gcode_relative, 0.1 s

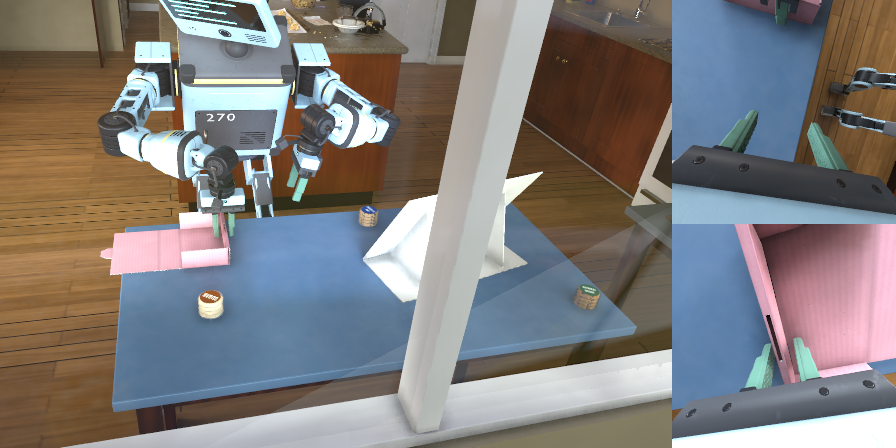R 575 -82 23, 1 1 -100, 1 -100 -1, 28. L 535 115 120, 0 -26 -96, -100 -1 0, 70. Base. Camera 1890 -167 882, -81 25 -53, 24 97 8

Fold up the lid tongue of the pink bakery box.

T1 G91 G1 X0.0 Y-0.1 Z0.4 A0.0 B0.0 C0.0 S30.2
